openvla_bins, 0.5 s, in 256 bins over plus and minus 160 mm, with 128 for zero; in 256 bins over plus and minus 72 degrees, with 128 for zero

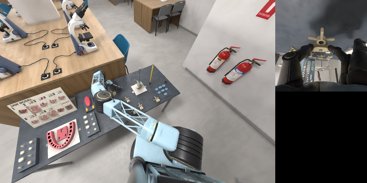R -283 18 1083, 40 74 54, 65 -64 40, 44, tips 0 -35 176, 30 109 170, 0 31 178, -30 105 172. Camera 998, 0 -54 -84

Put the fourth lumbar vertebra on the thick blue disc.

128 126 125 128 128 128 48 128 128 128 128 121 131 128 128 128 128 126 129
